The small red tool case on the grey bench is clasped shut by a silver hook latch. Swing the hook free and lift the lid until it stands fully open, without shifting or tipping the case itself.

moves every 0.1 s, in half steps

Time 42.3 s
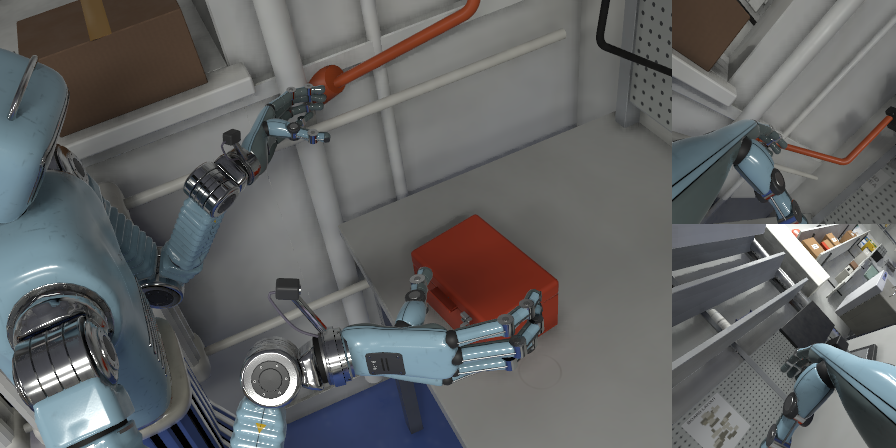C543 R510662386553512584585493448108t516523626i525655627m507655627r489656622l472656603e420711323 L458682513599514507508500400108t516477626i525345627m507345627r489344622l472344603e370736479

hold
R500510506494500498500
R503524518485498496500
R503544532477496494500
R502562544471496492500
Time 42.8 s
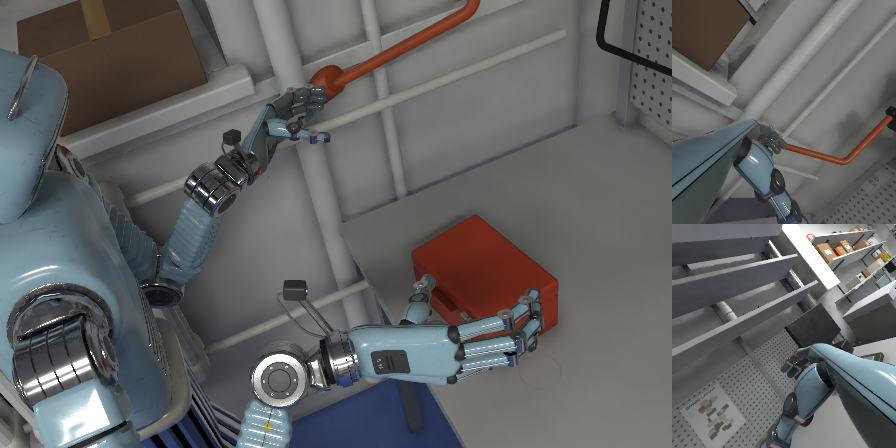C543 R511670391552521583585483451108t516523626i525655627m507655627r489656622l472656603e418713324 L458682513599514507508500400108t516477626i525345627m507345627r489344622l472344603e370736479

R498572553469496491500e481524517
R492578558469496491500e478526519
R488580559467496491500
R484580558469494491500
R481578559469494491500
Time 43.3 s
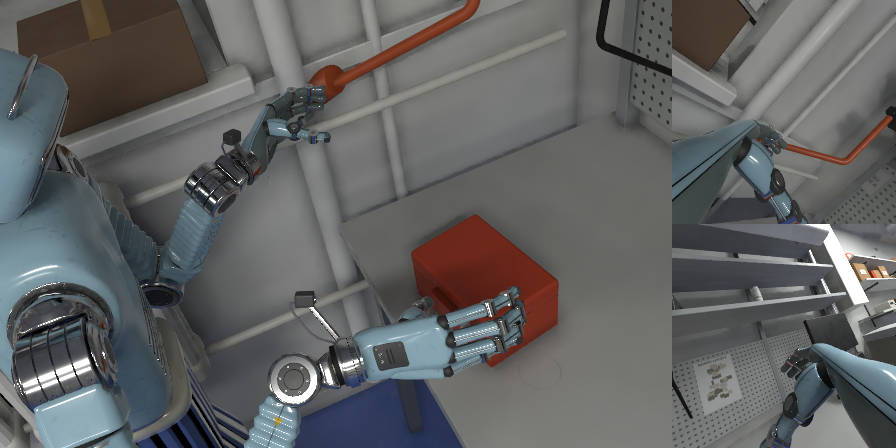C543 R508693407552541575584461463108t516523626i525655627m507655627r489656622l472656603e411721331 L458682513599515507508500400108t516477626i525345627m507345627r489344622l472344603e370735479

R479578561469496491500e480526528
R479578561469496493500
R477578560469494493500
R475578559469494491500
R475578559469496491500e482520534
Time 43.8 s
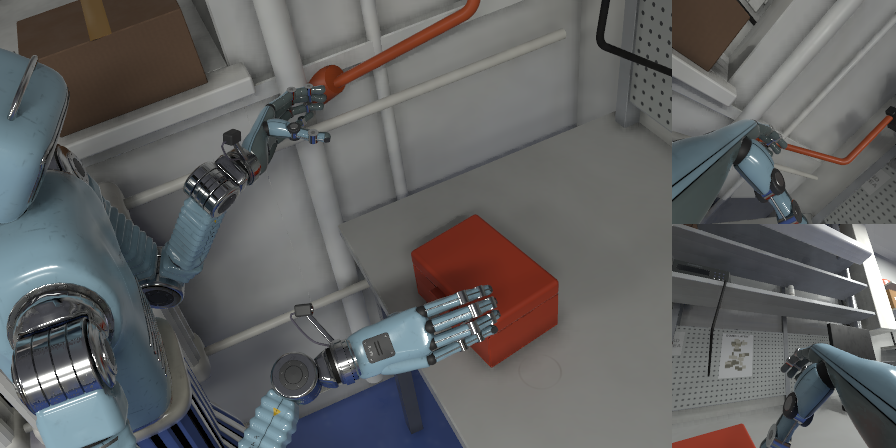C543 R501716423554557562581445481108t516523626i525655627m507655627r489656622l472656603e405729341 L458682513599514507508500400108t516477626i525345627m507345627r489344622l472344603e371736479

R477574558471496494500
R479566552474496495500
R482556543481496495500
R485544533488496497500
R490530522494498500500
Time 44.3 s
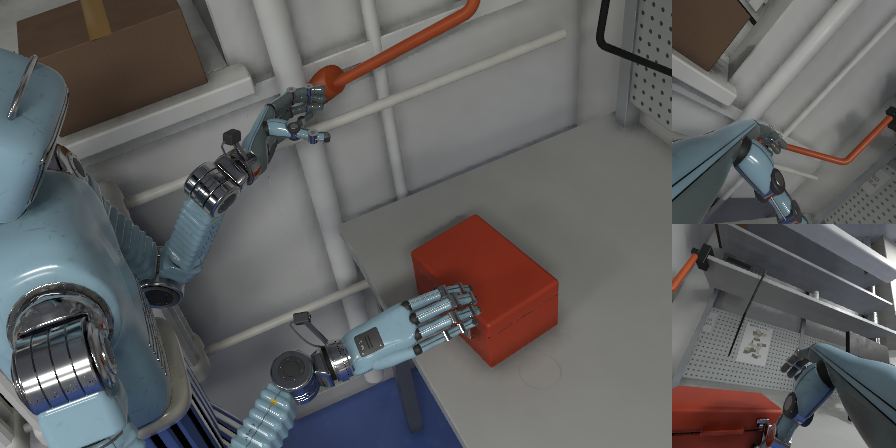C543 R496732435555565552578438494108t516523626i525655627m507655627r489656622l472656603e401733350 L458682513599514507508500400108t516477626i525345627m507345627r489344622l472344603e370735479

R495518511
R499508504
hold
hold
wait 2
R515500504e518498503
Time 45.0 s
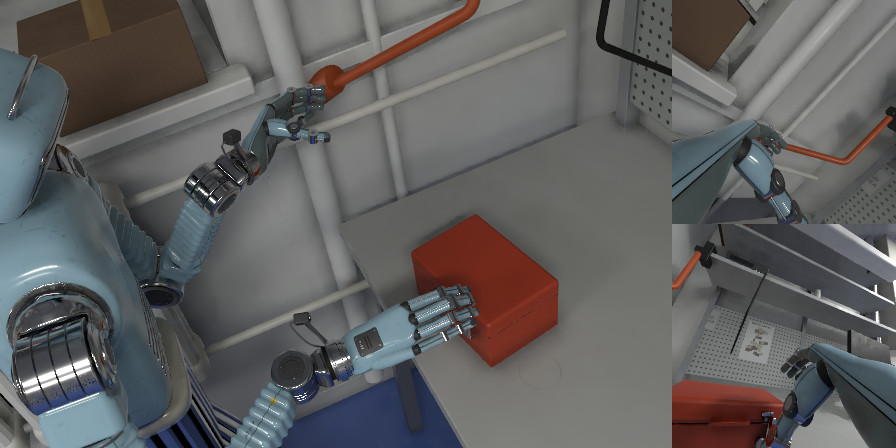C543 R496734436555566551579438495108t516523626i525655627m507655627r489656622l472656603e400734351 L458682513599514507508500400108t516477626i525345627m507345627r489344622l472344603e370735479

R533502507e533498509
R547502511501500498500e537498517
R554500513e540498522
R553500513502500499500e540496522
R545500510
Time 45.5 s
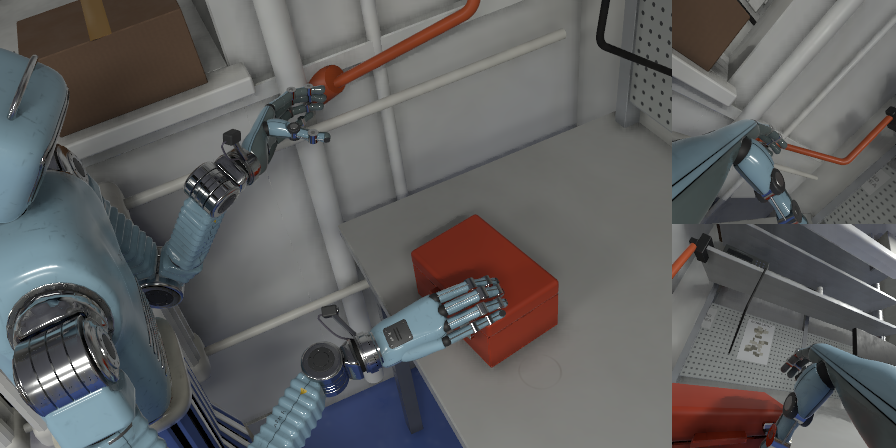C543 R509735439556565552578437494108t516523626i525655627m507655627r489656622l472656603e411733356 L458682513599514507508500400108t516477626i525345627m507345627r489344622l472344603e370735479

R535498508
R526498505
R519500497
R518502488
R516504480
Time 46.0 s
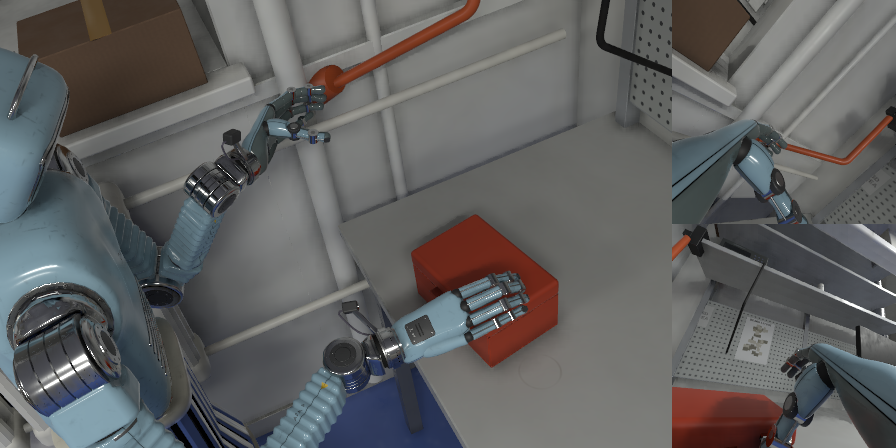C543 R517735440556564552578437494108t516523626i525655627m507655627r489656622l472656603e416732358 L458682513599514507508500400108t516477626i525345627m507345627r489344622l472344603e370735479

R516504473
R517510469
R516518471
R513524475
R510526480e500498494
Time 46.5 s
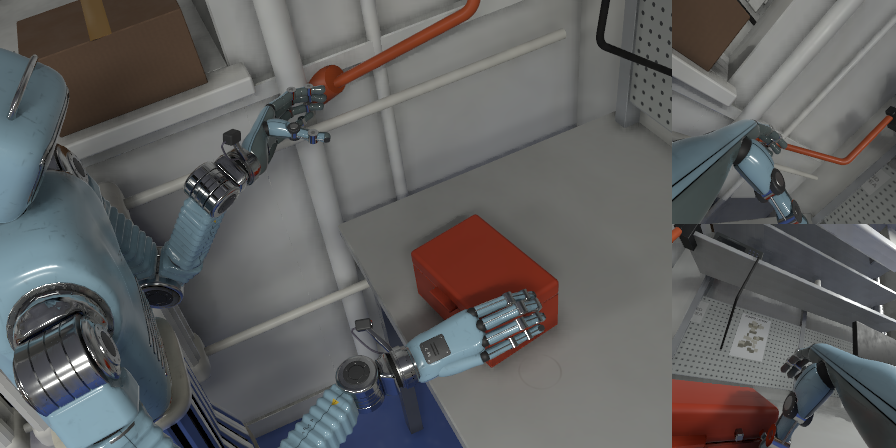C543 R521738432556564552578437494108t517523626i525655627m507655627r489656622l472656603e415731355 L458682513599514507507500400108t516477626i525345627m507345627r489344622l472344603e370735479

R508526488e501500496
R504524493
R501518496
R501512498t499500500
hold
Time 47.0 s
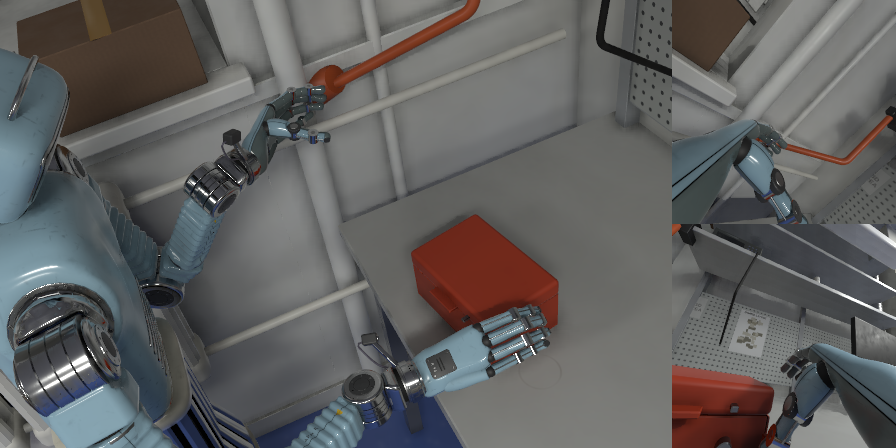C543 R522744430556564552578437494108t516523626i525655627m507655627r489656622l472656603e415732355 L458682513599514507508500400108t516477626i525345627m507345627r489344622l472344603e371736479

hold
hold
R494492500
R486484506
R472486525
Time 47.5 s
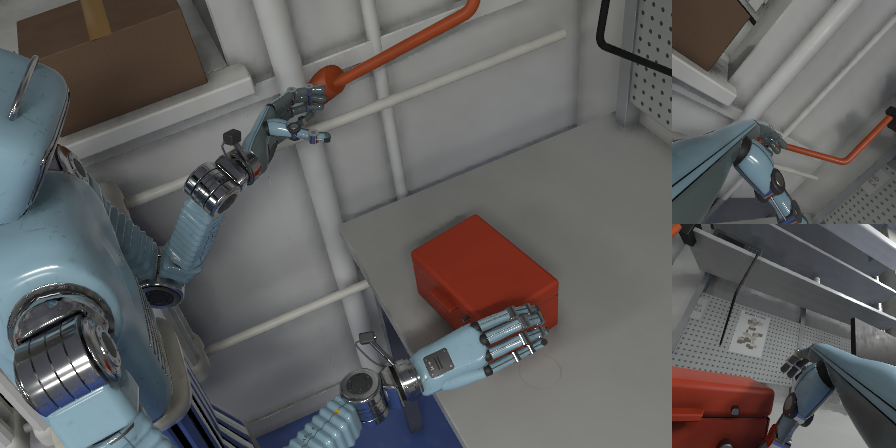C543 R521743431556564552578437494108t516523626i525655627m507655627r489656622l472656603e414732355 L458682513599514507507500400108t516477626i525345627m507345627r489344622l472344603e371736479

R460494545
R459504563
R467510572t501500500
R481506569
R493500556e511500541
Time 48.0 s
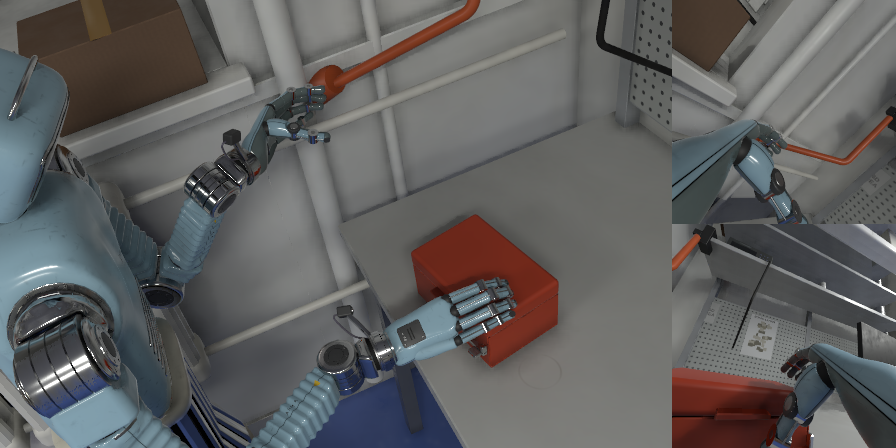C543 R512743447556564552578437494108t516523626i525655627m507655627r489656622l472656603e411735366 L458682513599514508508500400108t516477626i525345627m507345627r489344622l472344603e371736479

R499484535
R500466515
R499454504
R501446502502500499500
R509438505503500497500
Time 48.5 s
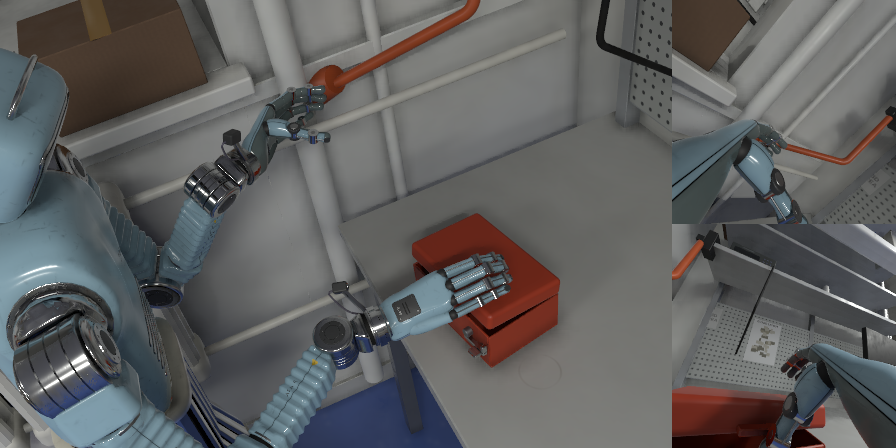C543 R512734452556564552578437493108t516523626i525655627m507655627r489656622l472656603e413735369 L458682513599514507507500400108t516477626i525345627m507345627r489344622l472344603e370735479

R514428508e532492503
R523420513502500499500e546486507
R533418517503500497500e551482516
R541422524e557476526
R550428529503500497500t499500500e561470534
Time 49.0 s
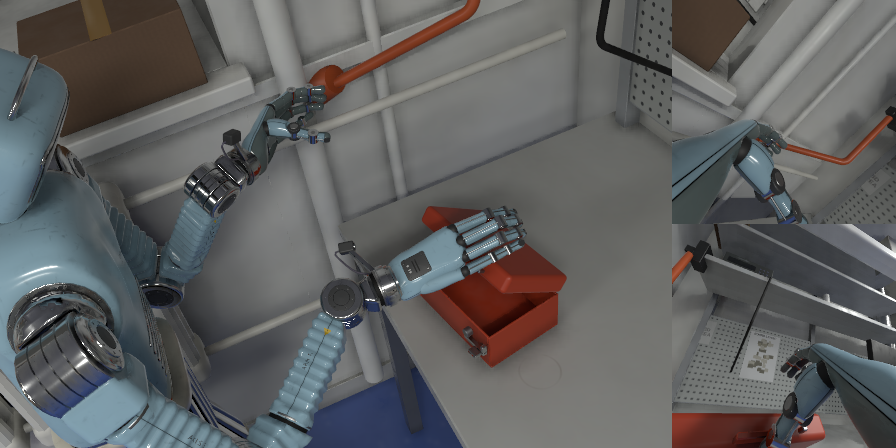C543 R520713457558562554576436492108t516523626i525655627m507655627r489656622l472656603e425730373 L458682513599514507508500400108t516477626i525345627m507345627r489344622l472344603e370736479

R557436533
R561446536
R561458536503500497500t500501500
R559468535
R553480532e542462535
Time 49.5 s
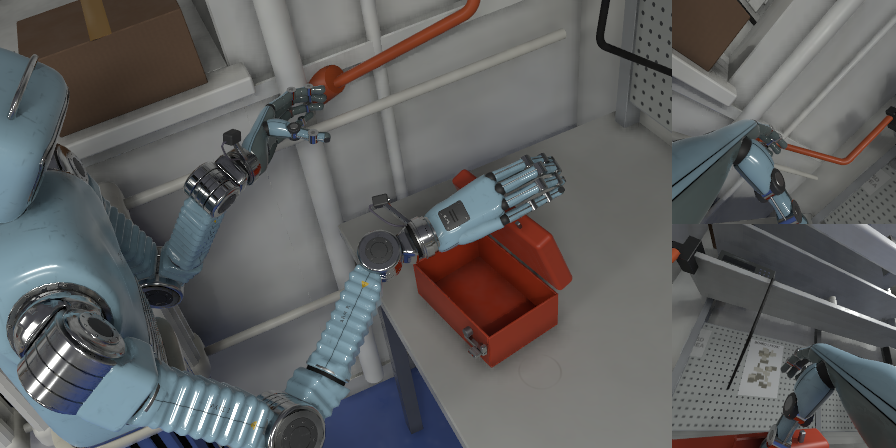C543 R536699467559559555575434491108t516523626i525655627m507655627r489656622l472656603e440721385 L458682513599514508508500400108t516477626i525345627m507345627r489344622l472344603e370735479

R548488528501502498500e546458521
R542494522501502496500e536466518
R534498518
R523502515
R516500511
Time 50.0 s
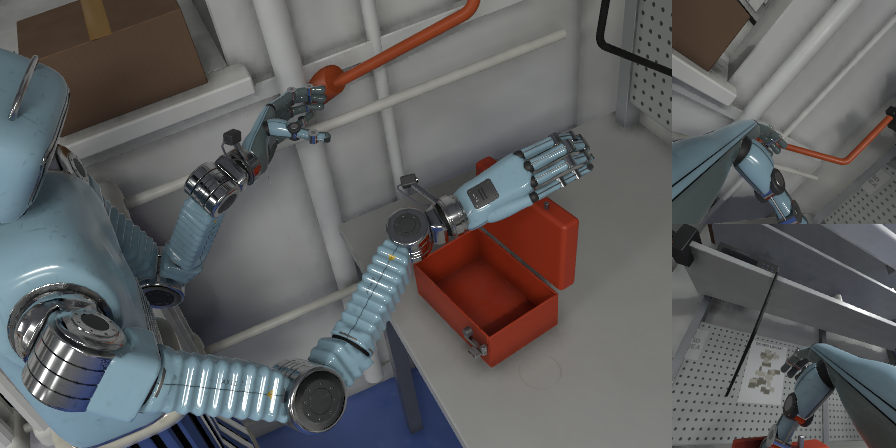C543 R547697473560558555574433490108t516524626i525655627m507655627r489656622l472656603e448712392 L458682513599515507508500400108t516477626i525345627m507345627r489344622l472344603e371736479

R511502505
R507500504e509490498
R502500501e507492496
R501500498502500501500e503498497
Rt501499500
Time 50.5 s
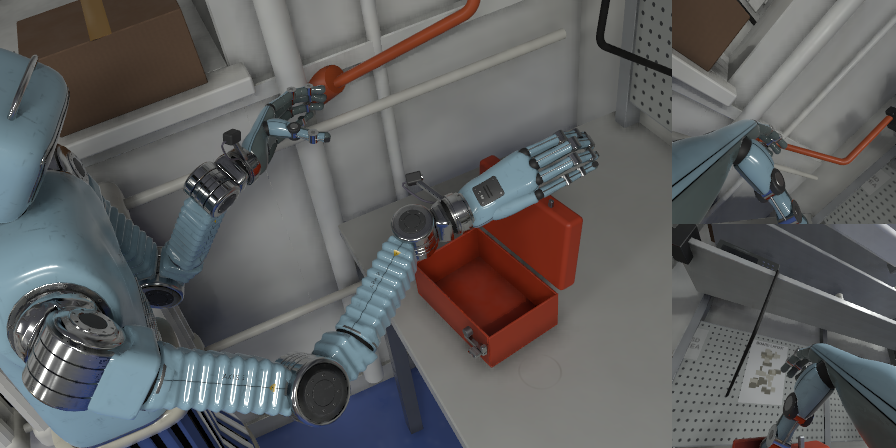C543 R549697474560558556574433490108t516524626i525655627m507655627r489656622l472656603e450710392 L458682513599514507508500400108t516477626i525345627m507345627r489344622l472344603e370736479

hold
R496498499
R483496487498500499500
R466496472498500501500
R448494456497500503500
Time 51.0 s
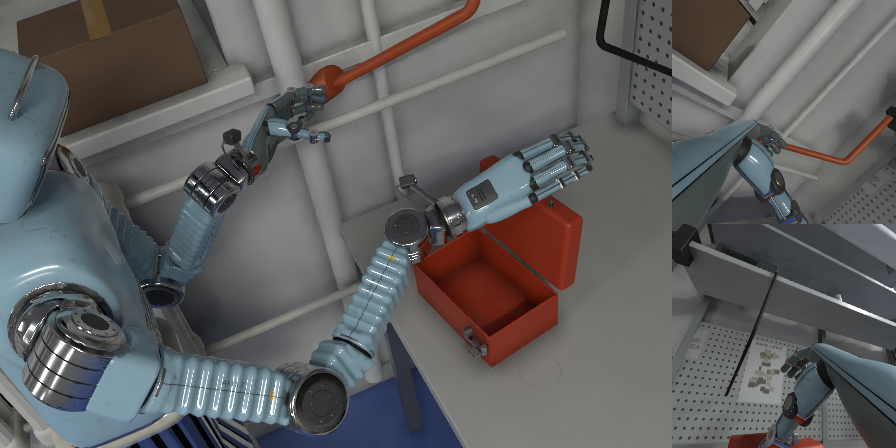C543 R545697471560558555574433490108t517523626i525655627m507655627r489656622l472656603e449713388 L458682513599514507507500400108t516477626i525345627m507345627r489344622l472344603e371736479

R433492444496500505500
R422492437496500505500e472530423
R421492434495500503500e472524422
R429492441495498503500e471518434
R441494452497498503500e473514447
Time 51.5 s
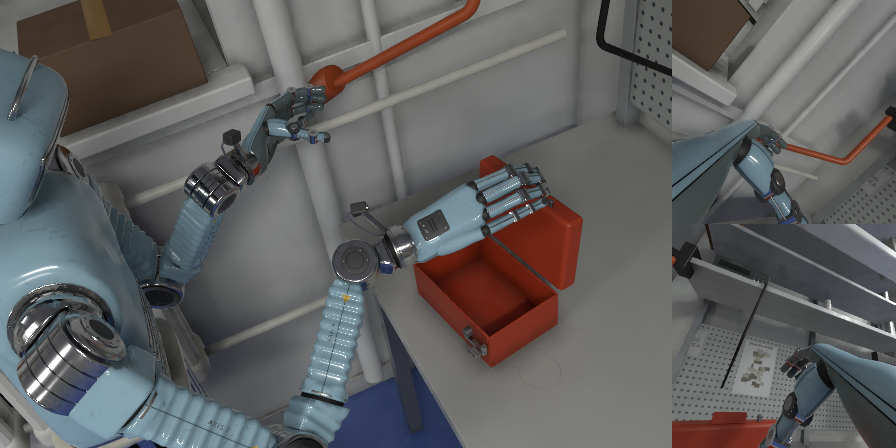C543 R525695454557563553577436493108t517523626i525655627m507655627r489656622l472656603e441721369 L458682513599514507507500400108t516477626i525345627m507345627r489344622l472344603e370736479

R458496465497500503500e481508464
R471498477e490504476
R487498488e495502488
hold
hold
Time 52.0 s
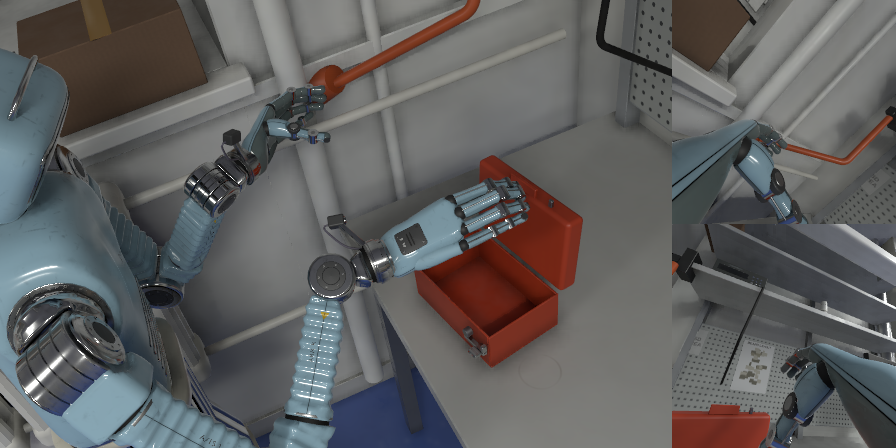C543 R518694449556564552577437494108t517523626i525655627m507655627r489656622l472656603e438722363 L458682513599514507507500400108t516477626i525345627m507345627r489344622l472344603e370736479

hold
hold
hold
hold
hold
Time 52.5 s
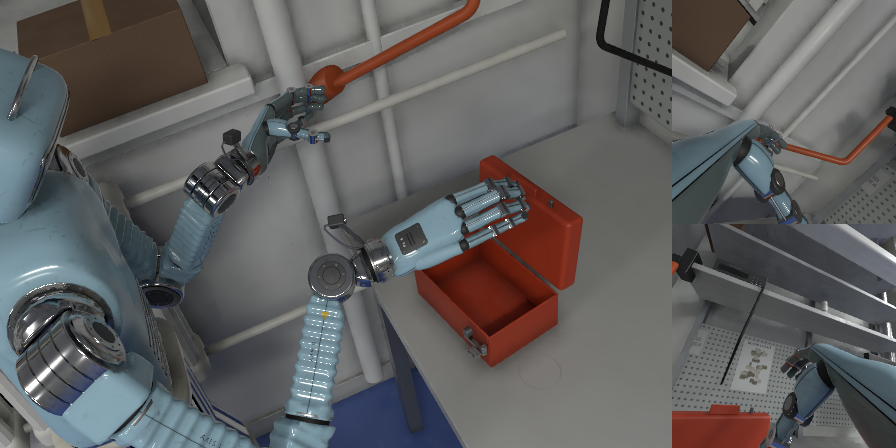C543 R518694449556564552577437494108t517523626i525655627m507655627r489656622l472656603e438722363 L458682513599514507508500400108t516477626i525345627m507345627r489344622l472344603e370736479

hold
hold
hold
hold
hold
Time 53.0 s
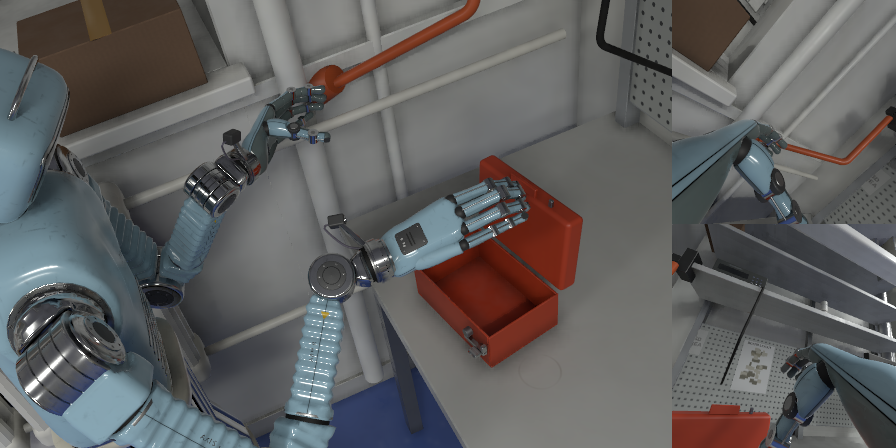C543 R518694449556564552577437494108t517523626i525655627m507655627r489656622l472656603e438722363 L458682513599514507508500400108t516477626i525345627m507345627r489344622l472344603e370736479

done
